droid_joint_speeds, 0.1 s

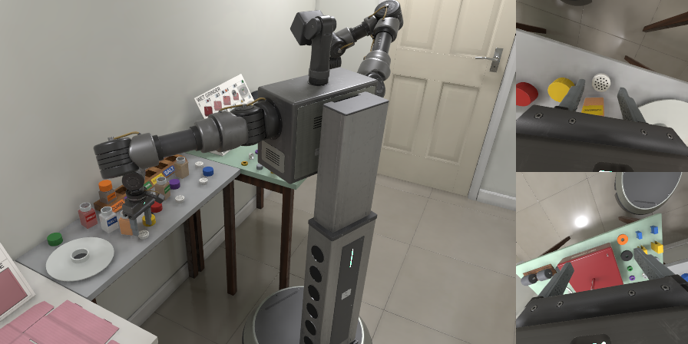R joints -36 130 32 137 -60 14 145, 371 -369 262, 0 0 -100, -31 95 0, 110. L joints 79 83 -107 112 -65 -11 145, 326 536 48, 0 0 -100, -47 88 0, 60. Torso joints 754. Base. Camera -904 927 996, 70 -51 -51, -59 -81 0

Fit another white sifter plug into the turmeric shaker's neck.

[0.00, 0.01, 0.00, -0.01, 0.00, 0.00, 0.00, 0.00, -0.17, -0.11, -0.08, -0.16, 0.25, -0.05, -0.08, 0.46, -0.001, 0.000, 0.000, 0.00]
